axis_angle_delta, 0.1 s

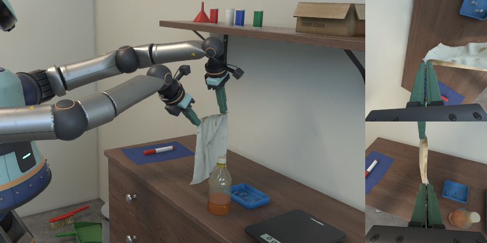R 547 258 239, 34 66 -67, 86 -50 -6, 2. L 615 422 242, 16 36 -92, -36 -85 -39, 2. Camera 727 -935 581, -17 95 -28, 98 19 3

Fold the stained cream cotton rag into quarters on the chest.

right position: 0.0 0.0 0.0; rotation: -0.50 -0.81 0.31 0.1; gripper: 0.0
left position: 0.0 0.0 0.0; rotation: 0.49 -0.47 0.73 0.1; gripper: 0.0
